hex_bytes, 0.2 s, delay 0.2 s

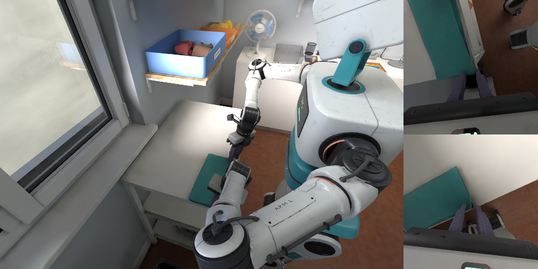R 137 730 651, -17 98 0, 80 14 58, 28. L 45 735 404, -20 97 13, 86 24 -44, 28. Base. Camera 1545, -2 66 75, 100 2 0

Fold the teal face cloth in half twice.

8097EE7BD800800800C728037E67BD800800800C75800800800
